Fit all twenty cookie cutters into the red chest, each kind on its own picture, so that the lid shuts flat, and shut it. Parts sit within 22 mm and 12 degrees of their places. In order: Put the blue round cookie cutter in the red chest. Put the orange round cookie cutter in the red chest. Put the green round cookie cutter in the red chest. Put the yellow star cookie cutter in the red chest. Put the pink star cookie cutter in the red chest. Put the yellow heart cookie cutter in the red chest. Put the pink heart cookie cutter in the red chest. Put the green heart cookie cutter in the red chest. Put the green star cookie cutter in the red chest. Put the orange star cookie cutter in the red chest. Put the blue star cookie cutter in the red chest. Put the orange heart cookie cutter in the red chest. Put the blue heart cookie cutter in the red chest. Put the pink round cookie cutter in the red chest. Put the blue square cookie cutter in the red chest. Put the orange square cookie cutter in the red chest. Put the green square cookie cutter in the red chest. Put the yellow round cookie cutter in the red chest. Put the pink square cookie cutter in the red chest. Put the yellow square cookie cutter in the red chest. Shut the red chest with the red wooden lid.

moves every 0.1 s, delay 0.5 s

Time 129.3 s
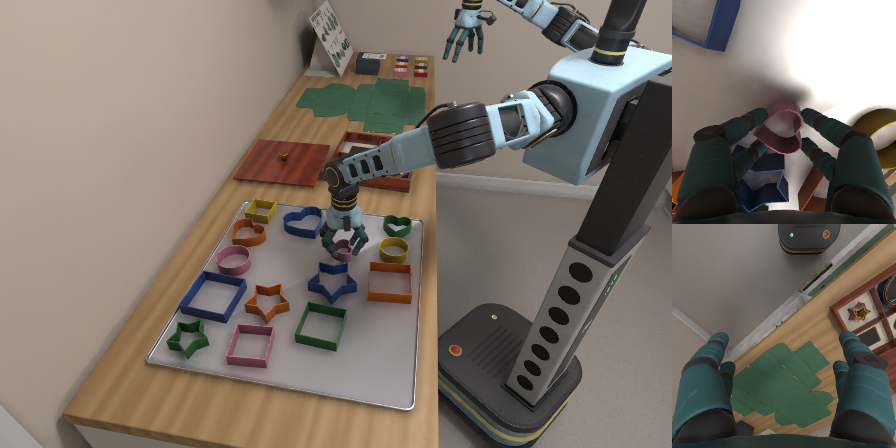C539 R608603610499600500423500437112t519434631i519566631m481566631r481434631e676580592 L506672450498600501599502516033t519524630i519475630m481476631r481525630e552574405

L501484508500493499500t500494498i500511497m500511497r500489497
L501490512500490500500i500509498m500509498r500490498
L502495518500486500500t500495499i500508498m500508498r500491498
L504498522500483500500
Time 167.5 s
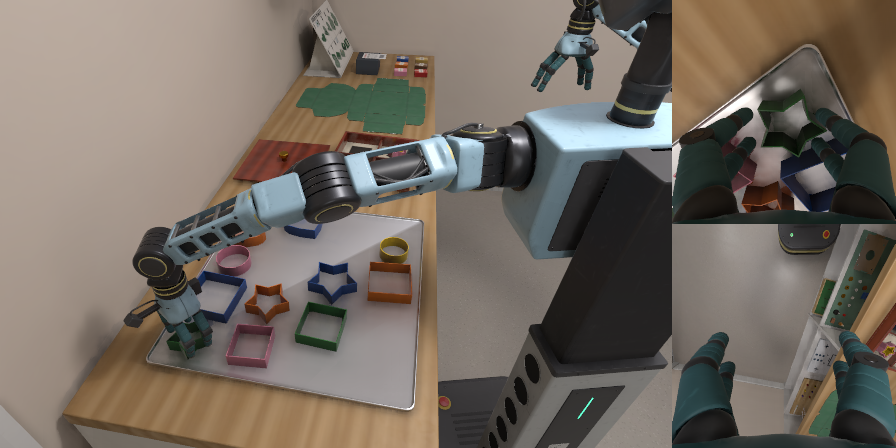C539 R659603539499600501400499492112t519434631i519566631m481566631r481434631e705580487 L427671385501600498431502573064t519541631i519460631m481460631r481540631e499589392

Lt500495500i500505500m500505500r500495500
Lt500495500i500505500m500505500r500495500
Lt500497500i500504500m500504500r500496500
Lt500493499i500510499m500510499r500490499
Lt500498500i500503500m500503500r500497500
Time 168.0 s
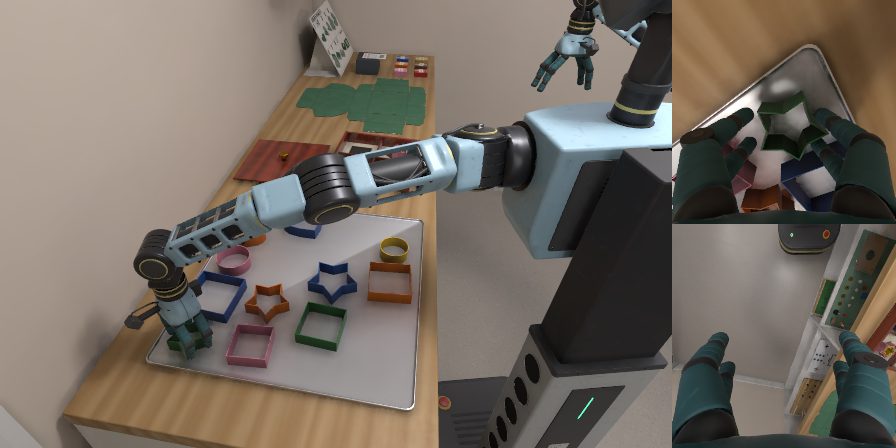C539 R659603539499600501400499492112t519434631i519566631m481566631r481434631e705580487 L427672385501600498431502573060t519538631i519462631m481462631r481538631e499590392

Lt500494499i500509499m500508499r500491499
Lt500492499i500513498m500513498r500487498
Lt500493499i500511498m500511498r500489498
Lt500496500i500508499m500508499r500492499
Lt499497500i500505499m500505499r500495499
Lt499498500i500503500m500503500r500497500
Lt500495499i500507499m500507499r500492499
Lt500491498i500514497m500514497r500486497
Lt500490498i500517496m500517496r500484496
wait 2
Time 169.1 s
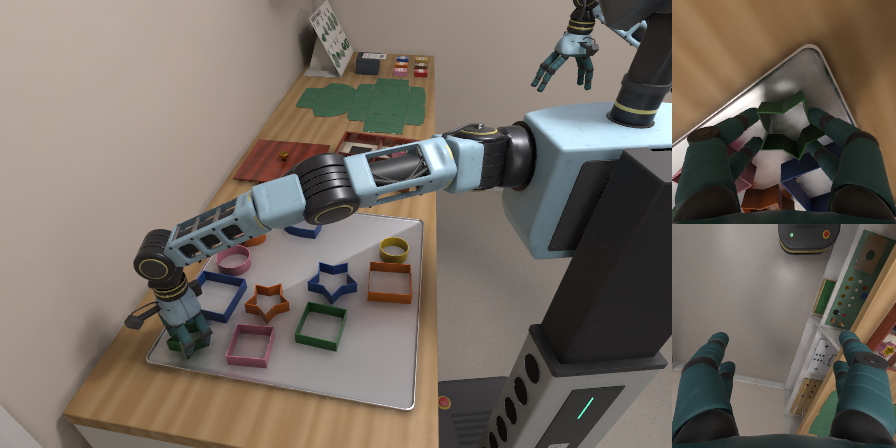C539 R659603539499600501400499492112t519434631i519566631m481566631r481434631e705580487 L427672385501600498431502573048t519532631i519468631m481468631r481532631e499590392

L502496500
L501493500m500516497
L501487499
L501482500
L501477499
L501474500
L502473500
L502475500
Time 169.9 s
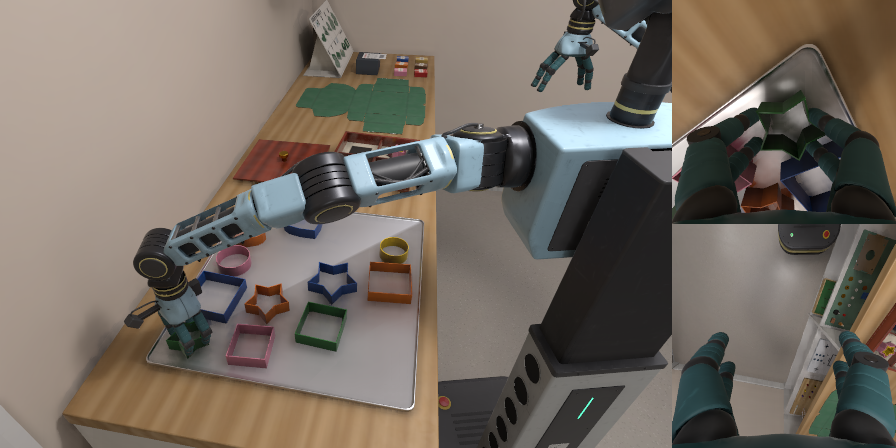C539 R659603539499600501400500492112t519434631i519566631m481566631r481434631e705580487 L427671385501600498431502573046t519531631i519469631m481468631r481531631e499589392

L502480499
L502487500
L501492499
hold
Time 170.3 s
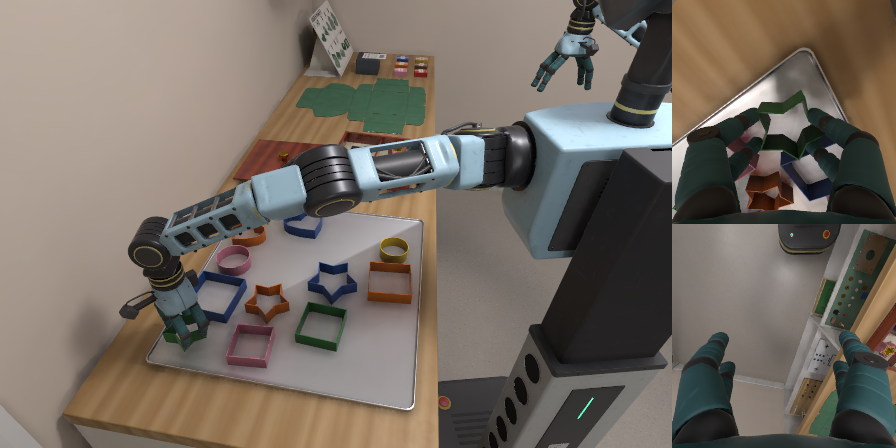C539 R659603539499600501400500492112t519434631i519566631m481566631r481434631e705580487 L427664385501600498431502573046t519531631i519469631m481468631r481531631e499584390

hold
hold
B501500500
B507498500
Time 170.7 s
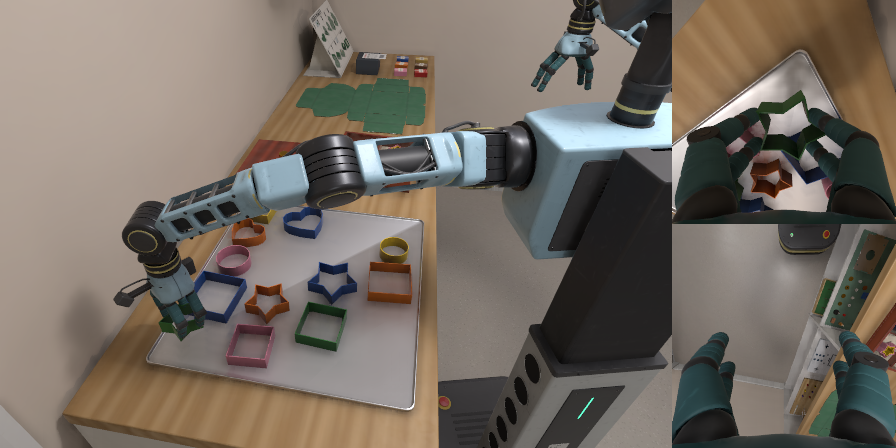C539 R659603539499600501400500492112t519434631i519566631m481566631r481434631e705580487 L427657385501600498431502573046t519531631i519469631m481468631r481531631e500580389

B519495500
B533492501
L503498505 B543490501
B548488501
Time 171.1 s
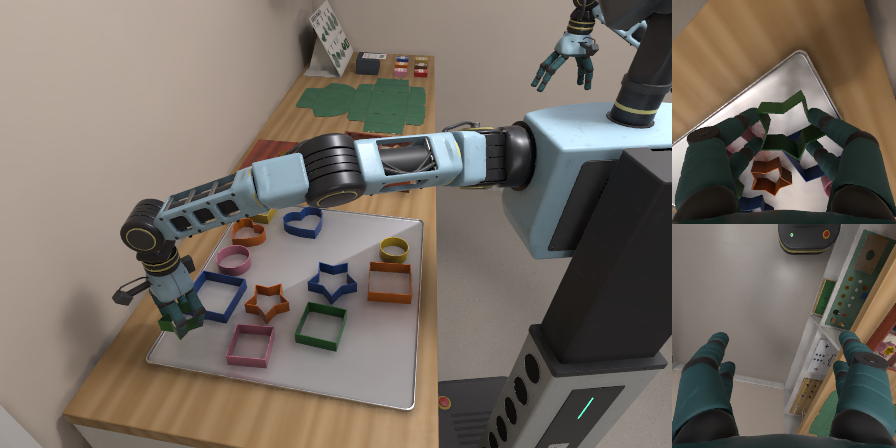C539 R659603539499600501400500492112t519434631i519566631m481566631r481434631e705580487 L427657385501600498431502573046t519531631i519469631m481468631r481531631e500579389

B548488501
B544489501
B535491500
B523494500
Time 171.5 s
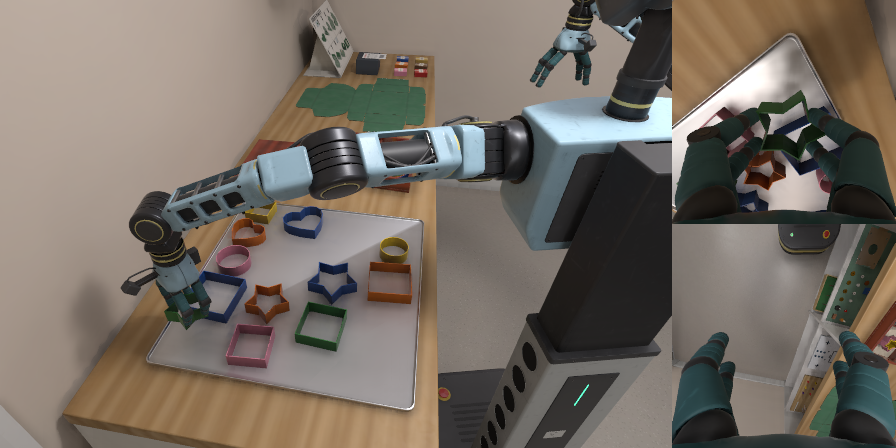C539 R660602548499600502400500491112t519434631i519566631m481566631r481434631e706580495 L429657394501600499431502573046t519531631i519469631m481468631r481531631e502579396

hold
hold
hold
hold
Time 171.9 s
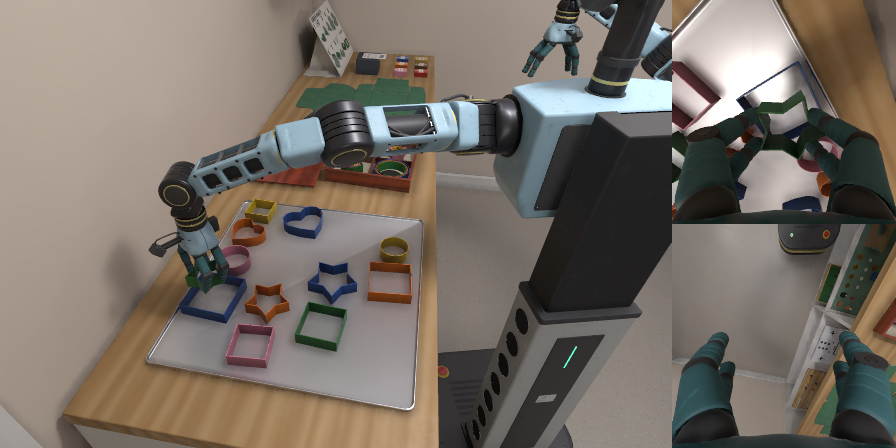C539 R664603571499600501400499491112t519434631i519566631m481566631r481434631e709580516 L433656416501600498431502572046t519531631i519469631m481468631r481531631e505579416

hold
hold
hold
hold
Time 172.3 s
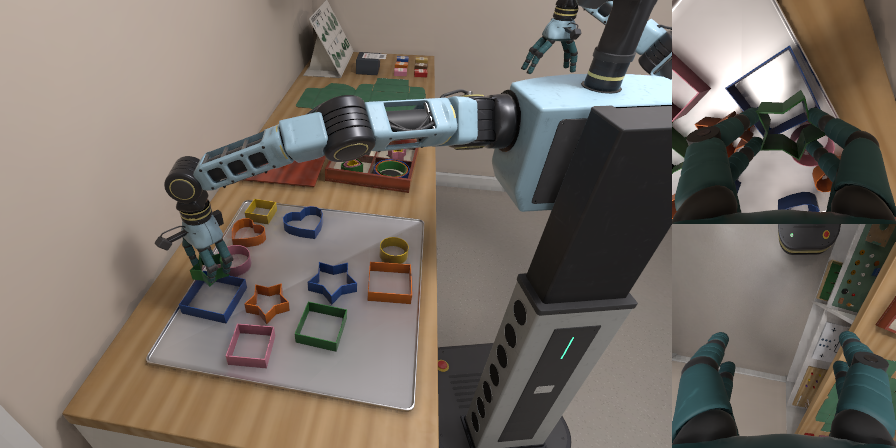C539 R664602574499600501400500491112t519434631i519566631m481566631r481434631e711580522 L433657418501600498431502572046t519531631i519469631m481468631r481531631e507579422

hold
hold
hold
hold
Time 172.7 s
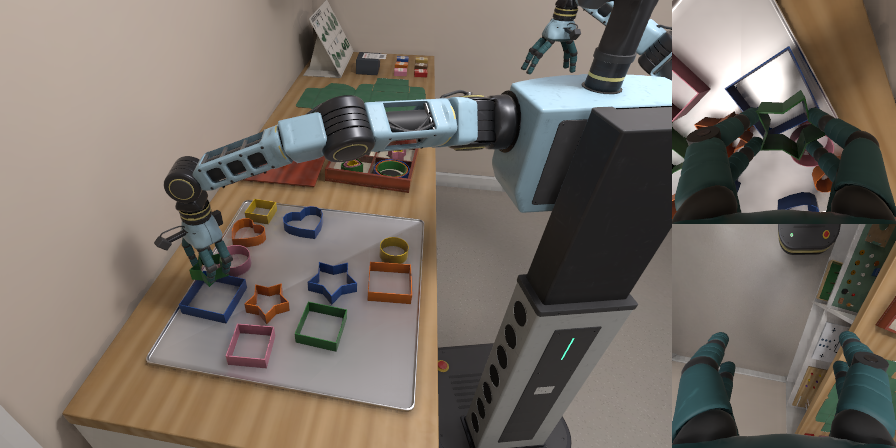C539 R664603574499600501400499491112t519434631i519566631m481566631r481434631e710580522 L433657419501600498431502573046t519531631i519469631m481468631r481531631e506579422

L502500500
L504501501
L507502506500501500500
L512502512500502500500
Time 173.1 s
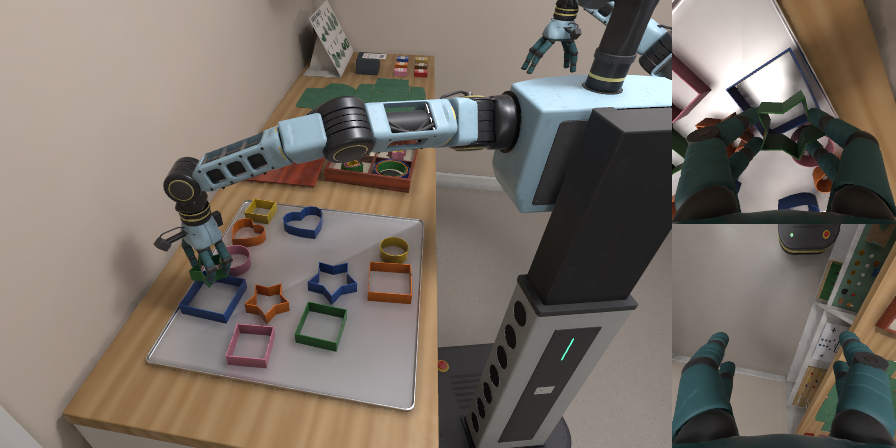C539 R664603574499600501400500491112t519434631i519566631m481566631r481434631e710580522 L433657419501600498431502572046t519531631i519469631m481468631r481531631e507579422

L519501521500503500500
L526499528500504500500
L532498536501506500500
L537498541501507500500
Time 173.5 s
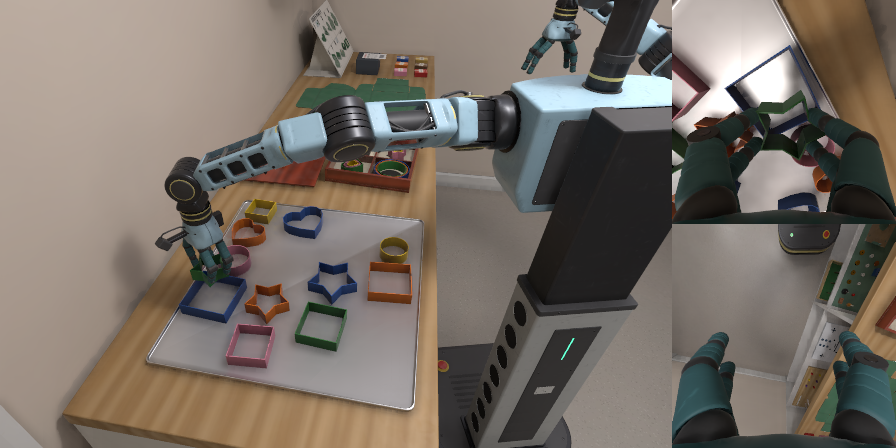C539 R664603574499600501400500491112t519434631i519566631m481566631r481434631e710580522 L434657419501600498431502573046t519531631i519469631m481468631r481531631e507579422

L538499546501507500500
L539499548501507499500
L538499549501507499500
L538498549501507499500
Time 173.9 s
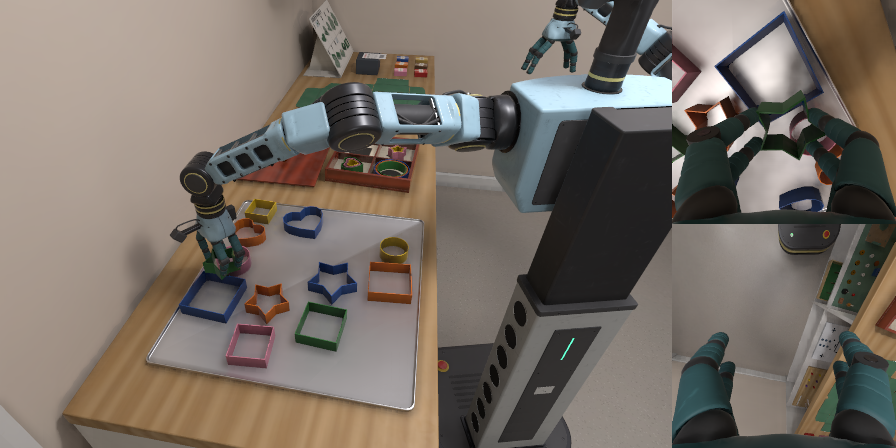C539 R664603574499600501400500491112t519434631i519566631m481566631r481434631e710580522 L440658427501600497434503575046t519531631i519469631m481468631r481531631e509573420

L538498547501506499500e503488507
L538498545501506499500
L538499544501507499500
L539500543500507499500
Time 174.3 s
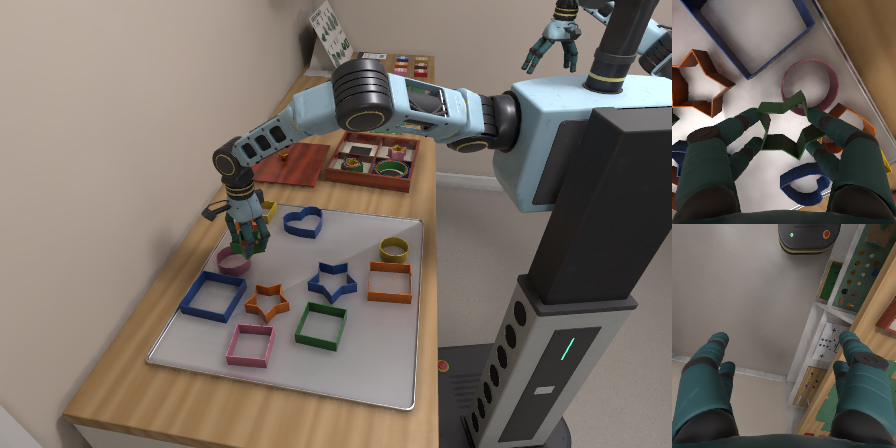C539 R664603574499600501400500491112t519434631i519566631m481566631r481434631e710580522 L453658443500600498441502580046t519531631i519469631m481468631r481531631e513563419

L539501544500507500500
L539500545501507500500
L538500545501507499500
L538499545501507499500e492505514
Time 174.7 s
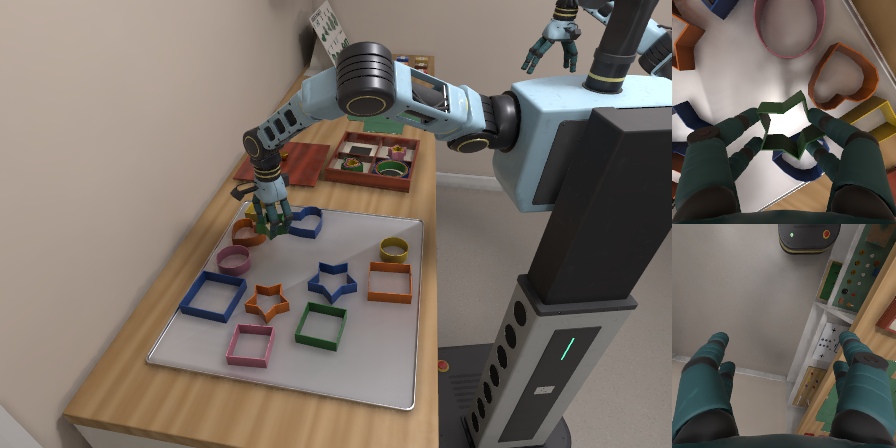C539 R664603574499600501400500491112t519434631i519566631m481566631r481434631e710580522 L465657459500600498447502585046t519531631i519469631m481469631r481531631e515558422

L539499545501507499500
L539498546501506500500
L539499546501506500500
L539499546501506500500
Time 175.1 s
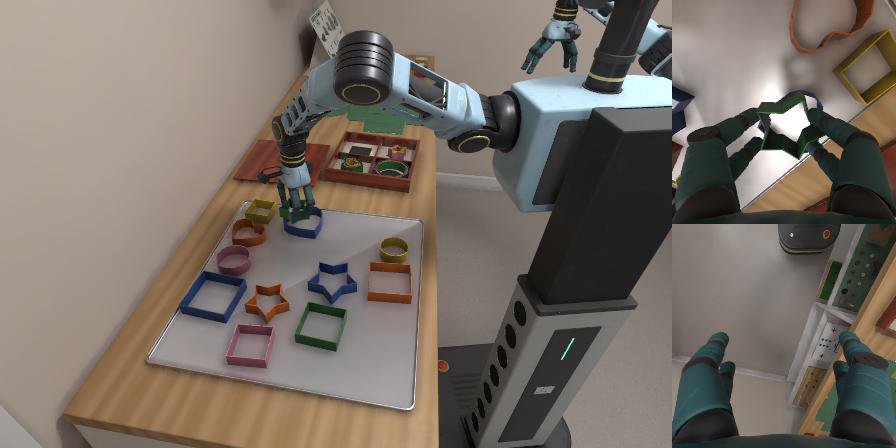C539 R664603574499600501400500491112t519434631i519566631m481566631r481434631e710580522 L478657475500600497454502589046t519531631i519469631m481469631r481531631e514555426

L539500545501507499500
L538500545501507499500
L539500545501507500500
L539499546501507500500
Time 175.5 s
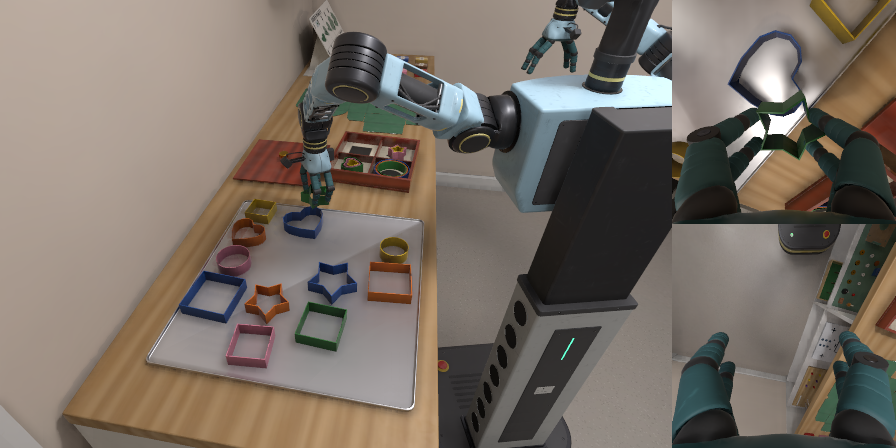C539 R664603574499600501400500491112t519434631i519566631m481566631r481434631e710580522 L491657491500600497462502592046t519531631i519469631m481469631r481531631e511556432

L538499546501507500500
L537499545501506499500
L536499544501506500500e502611532
L536499544501505500500
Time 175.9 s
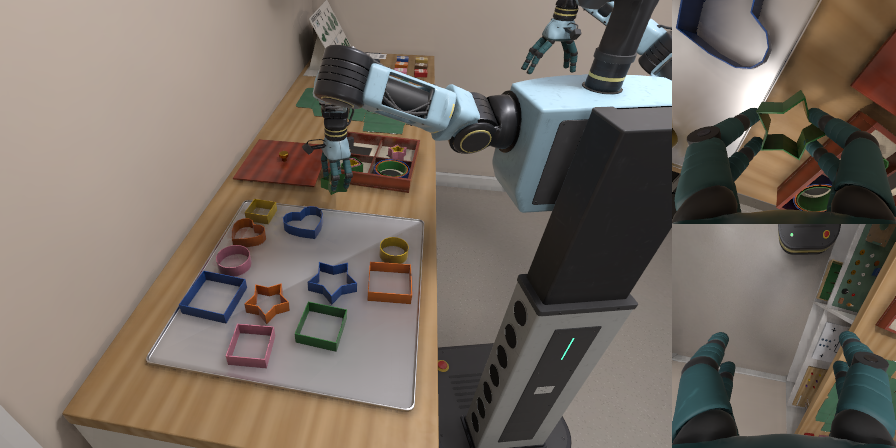C539 R664603574499600501400500491112t519434631i519566631m481566631r481434631e710580522 L504658507500600497470503595046t519531631i519469631m481469631r481531631e506563440

L539499547501506500500
L542499548500507501500
L542499549500508501500
L540499548501508501500e531519556
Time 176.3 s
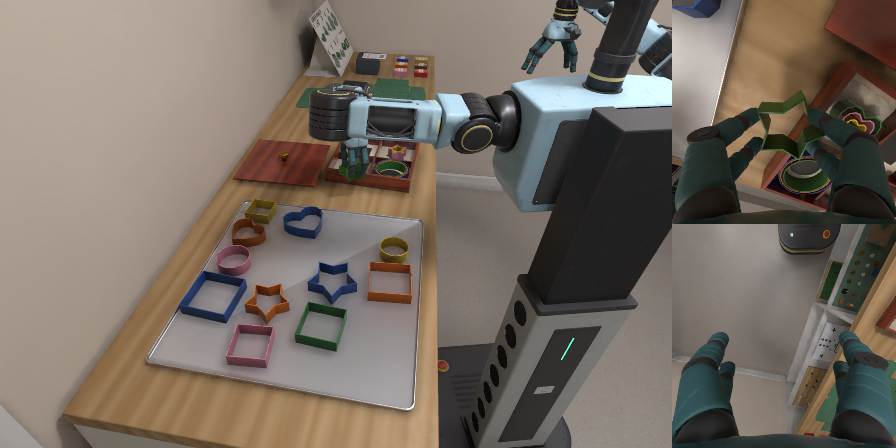C539 R664603574499600501400500491112t519434631i519566631m481566631r481434631e710580522 L517657523500600497478503598046t519531631i519469631m481469631r481531631e501584449

L539499547501508501500e529506552
L538497545501508501500
L537497544502507501500
L536497542502507501500
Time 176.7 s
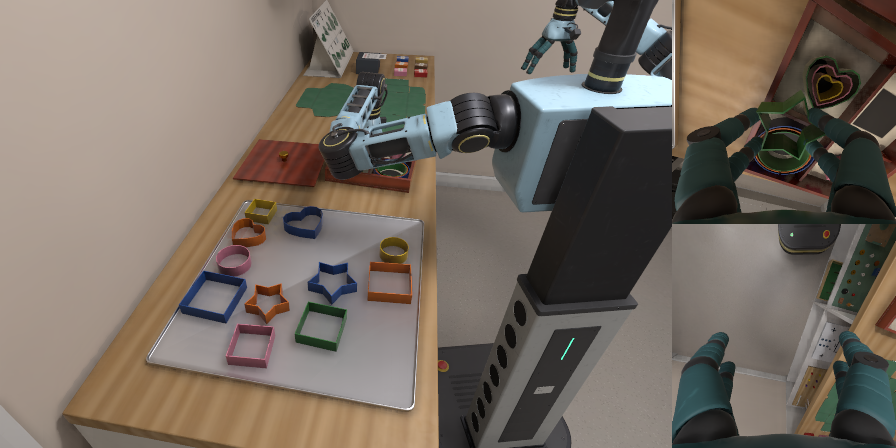C539 R664603574499600501400500491112t519434631i519566631m481566631r481434631e710580522 L529658539501600497484503599046t519531631i519469631m481469631r481531631e507614464

L532499537502506501500
L526499531501505501500
L518501521501504500500
L511502513
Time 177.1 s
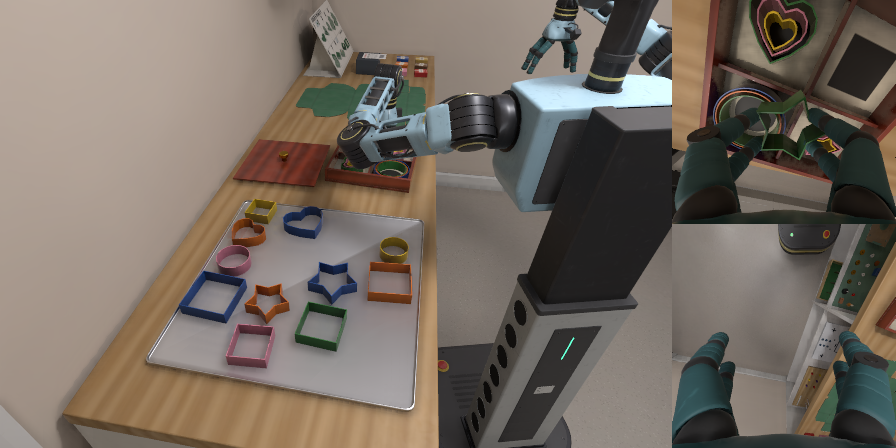C539 R664603574499600501400500491112t519434631i519566631m481566631r481434631e710580522 L542657555500600497493503600046t519531631i519469631m481469631r481531631e518619483

L505503506
hold
L500503500
L501505499
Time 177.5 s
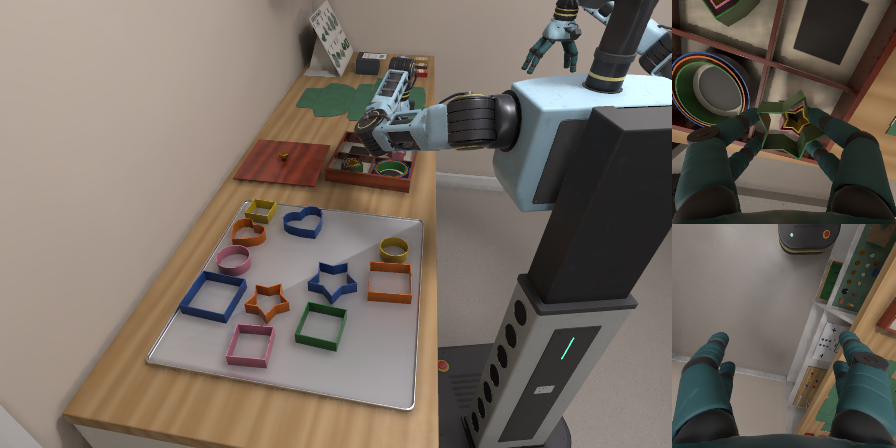C539 R665603574499600501400499491112t519434631i519566631m481566631r481434631e710580522 L553657568500600497499503600046t519531631i519469631m481469631r481531631e529618496

L500507499
L500508499
L500506499
hold
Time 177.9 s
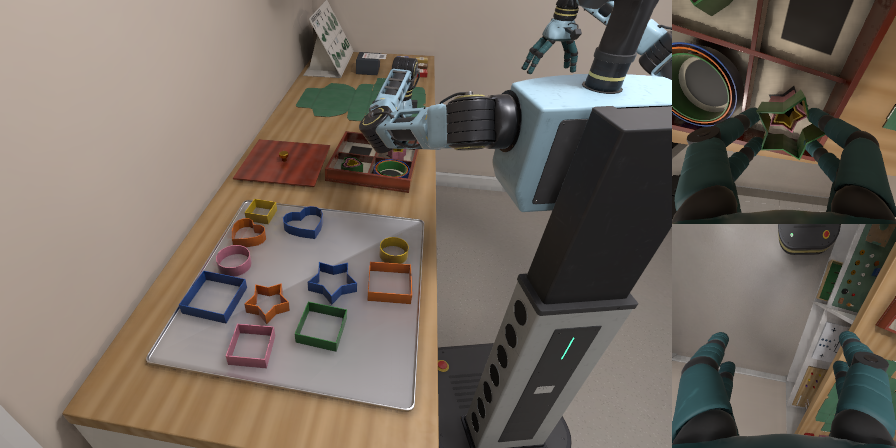C539 R665603574499600501400499491112t519434631i519566631m481566631r481434631e710580522 L555658571500600497501503600046t519531631i519469631m481469631r481531631e532617499

hold
hold
L500500499
hold
